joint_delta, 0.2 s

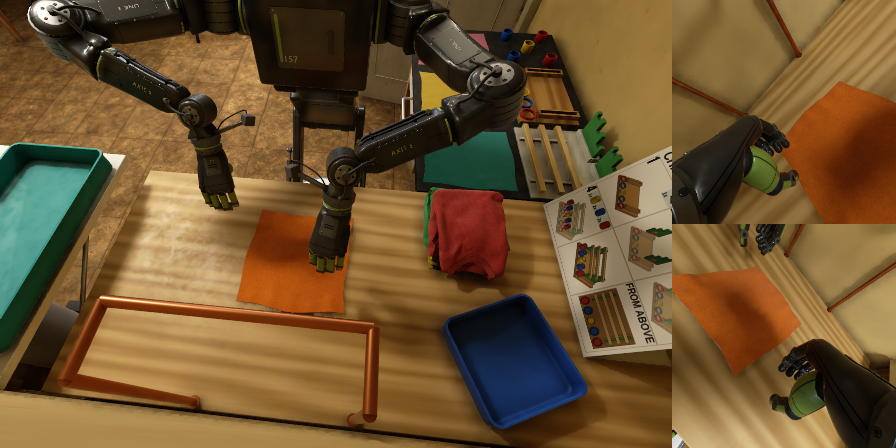R joints 104 56 -125 134 50 -56 73, 369 -176 109, -16 -5 -99, 93 32 -17, 35, tips 15 22 125, 21 72 125, 4 72 125, -13 73 122, -28 74 110. L joints 96 31 -111 102 62 -58 70, 514 84 125, -12 3 -99, -97 21 12, 36, tips 15 -22 125, 21 -72 126, 4 -73 125, -13 -73 122, -28 -74 109. Torso joints 443. Base. Camera 850 145 812, -51 -6 -86, -11 99 0

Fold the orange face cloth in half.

R474519518503486531424501t500500500i500500500m500500500r500500500l500500500 L487479504456507558413501t500500500i500500500m500500500r500501500l500500500 T501 B500500500
